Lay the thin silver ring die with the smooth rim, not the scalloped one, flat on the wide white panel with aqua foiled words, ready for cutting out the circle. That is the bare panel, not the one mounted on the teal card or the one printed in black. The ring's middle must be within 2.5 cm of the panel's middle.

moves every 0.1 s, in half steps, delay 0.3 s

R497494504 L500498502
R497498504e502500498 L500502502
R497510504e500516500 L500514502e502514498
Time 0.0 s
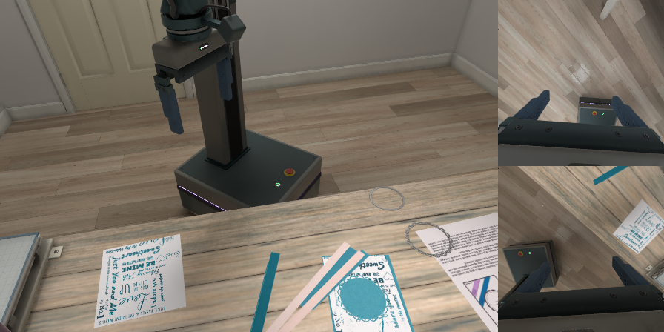C540 R475575372500600501441500420110e406469399 L664576485500600500441500420110e593540538

R495530503e498536502 L499532504e500532498
R495548503e522518487 L497548504e500546498
R497562504e549498476 L500562502e500554500
R499562504e542508477 L500564502e500554498
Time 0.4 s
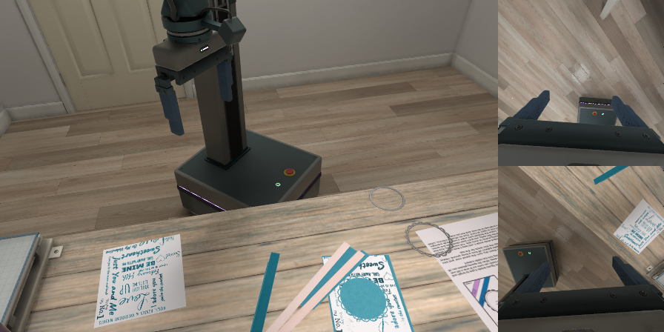C540 R475577372500600501441501420110e406469399 L664577485500600500441500420110e593541538

R499558504e527530486 L502562502e500556498
R499552504e509546495 L499556504e500554498
R497550504e509548497 L497552504e500552498
R495548503e504550499 L497550504e502552498
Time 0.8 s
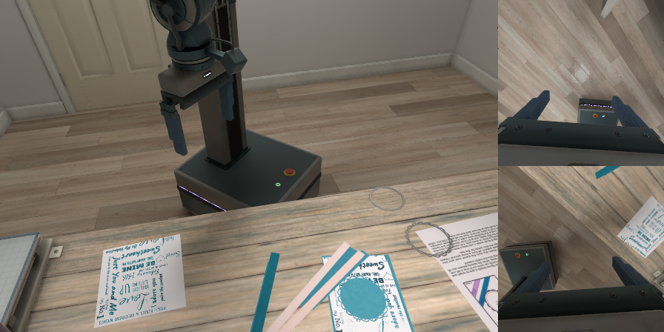C540 R475587372500600501441500420110e410472397 L664587485500600500441500420110e592550538

R497544504e496558501 L500548502e502550498
R498534502e460598522 L500538502e505546497
hold
hold
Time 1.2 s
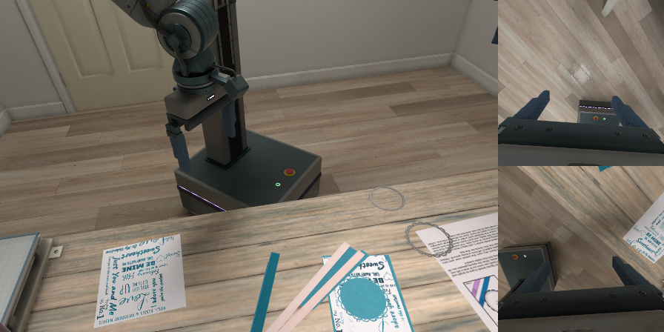C540 R475596372500600501441501420110e411481396 L664597485500600500441500420110e592559538

hold
hold
hold
hold
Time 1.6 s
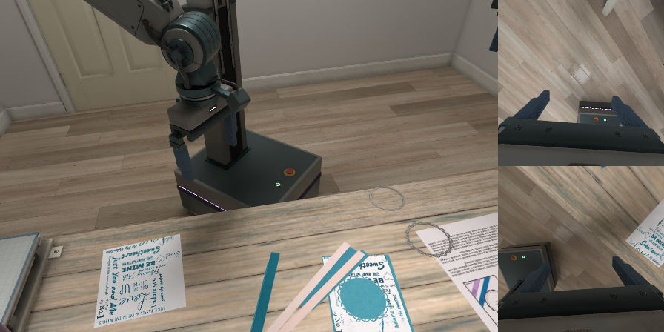C540 R475600372500600501441501420110e406494399 L664600485500600500441500420110e593565538

Re495508503
R496494501498502500500e463574526
R508494501498504500500
R526496502500508500500
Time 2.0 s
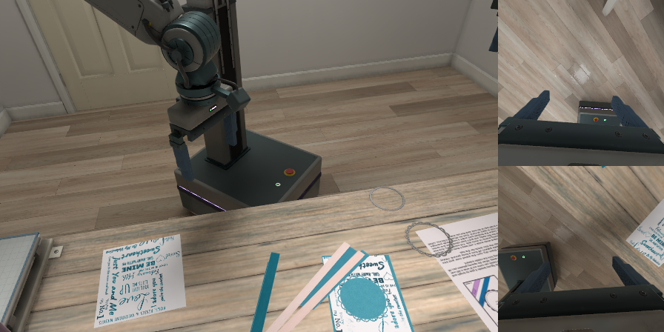C540 R475600372500600501441500420110e406494399 L664601485500600500441500420110e593565538

R542500501500510500497
R561502498500516500500
R574500494500518500495
R588500494500522500505
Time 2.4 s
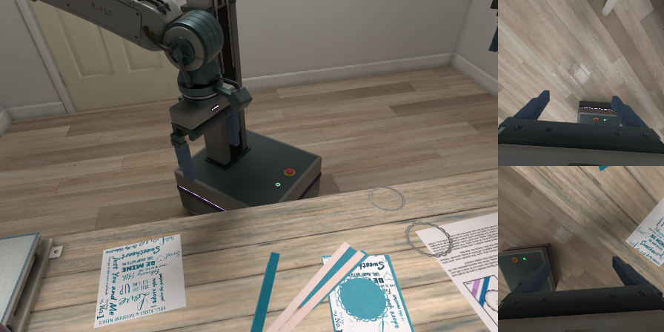C540 R477600371500600500438500421110e399511406 L663600485500600500441500420110e592565538

R596500494500526500500
R605500493498528500500
R609500490498530502495
R615502491498530502500
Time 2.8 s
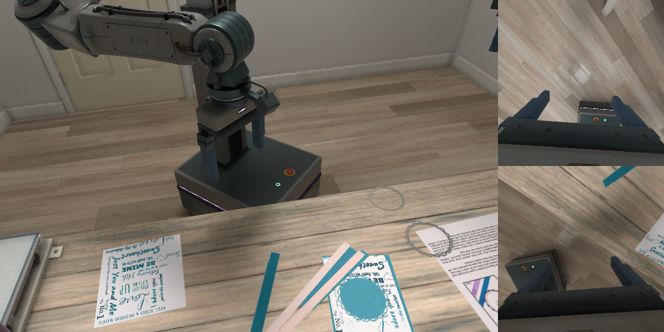C540 R489600370500600501430501428105e407543413 L664601485500600500441500420110e593565538

R619502489500532500500
R621500490500532500500
R619498489500532500495
R619498489498532500500
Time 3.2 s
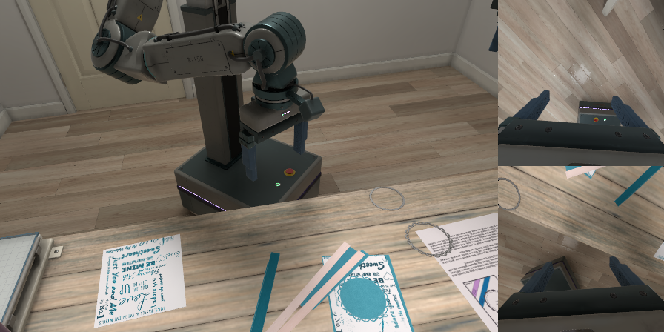C540 R505601368500600500420500440100e431565417 L664601485500600500441500420110e592565538

R615498491498532500500
R611498490498530500500
R603498491498528500497
R595498491498524500500
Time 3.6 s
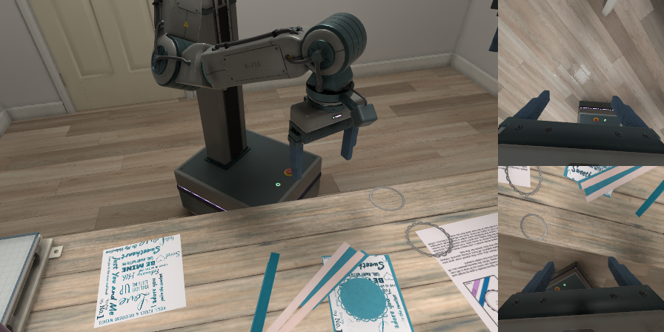C540 R527602365500600501409500458095e458574420 L664601485500600500441500420110e592565538

R586498492498522500500
R574498492498520500500
R562498494498516500500
R543498495500512500500
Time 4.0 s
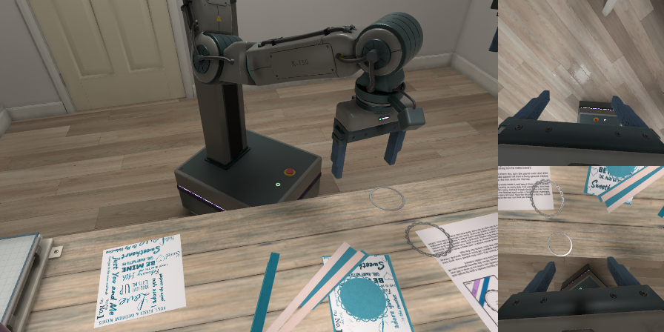C540 R543602364500600501404500471092e479573422 L664601485500600500441500420110e592565538

R531496497500508500503
R516496499
hold
hold
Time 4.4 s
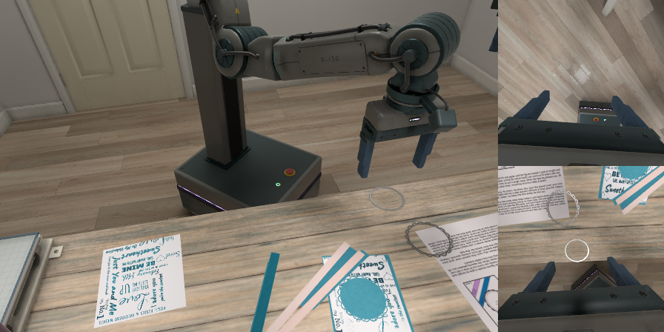C540 R555602362500600501402500482092e491570423 L664601485500600500441500420110e592565538

R500496502500500500496
hold
hold
hold
hold
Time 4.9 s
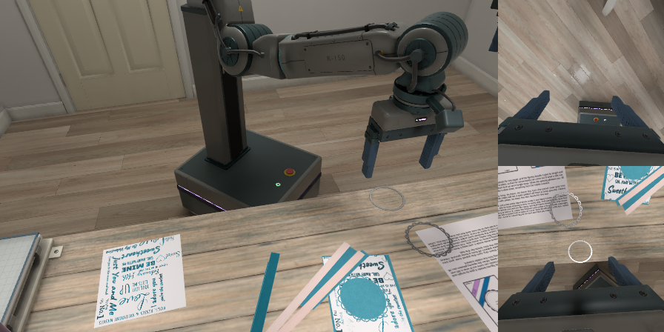C540 R556602362500600500401500483095e493569423 L664601485500600500441500420110e592565538

hold
hold
hold
R497496504
hold
R497494504
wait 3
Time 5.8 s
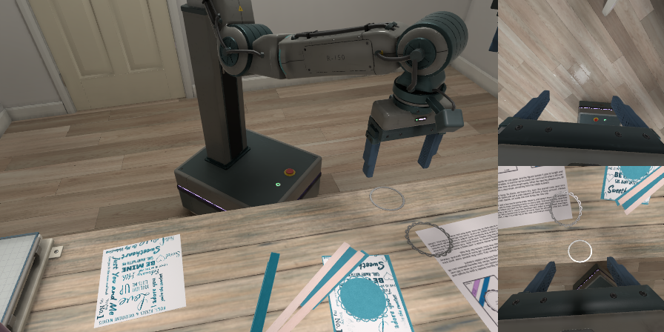C540 R556602362500600501401500483091e493569423 L664601485500600500441500420110e592565538

R499502504498502498503
R499508504498502498496
R499518504
R499526504500500500493
R499536506
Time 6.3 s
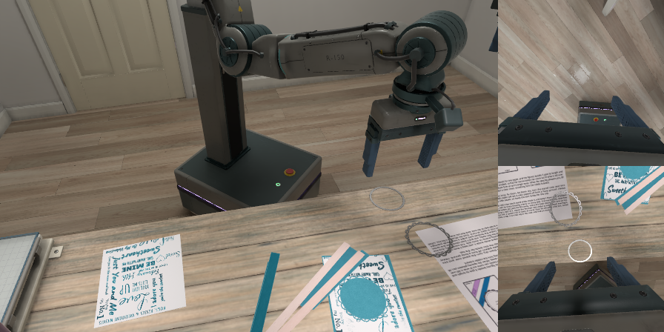C540 R556602362500600500401500483091e493569423 L664601485500600500441500420110e592565538

R499542506500500500490
R499544506
R501544506498500500497
R501542506
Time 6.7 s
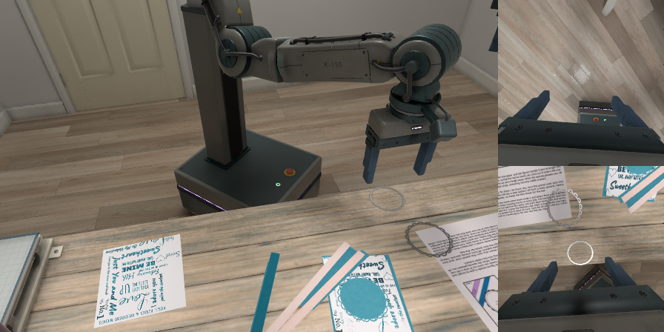C540 R556607362500600500401500484081e492571424 L664601485500600500441500420110e592565538

R501536506
R499528504500500498500
R499518504
hold
